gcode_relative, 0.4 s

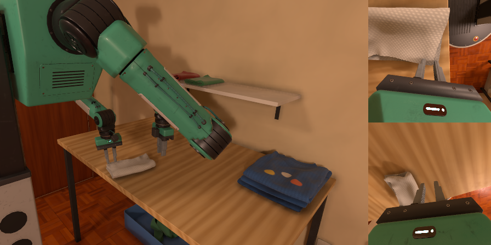R 435 -75 122, -2 3 -100, -22 -97 -2, 24. L 314 140 41, 8 -2 -100, -94 34 -8, 22. Base. Camera -214 -808 584, 69 65 -32, 69 -72 4

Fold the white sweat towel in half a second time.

T2 G91 G1 X-1.1 Y-0.3 Z-9.9
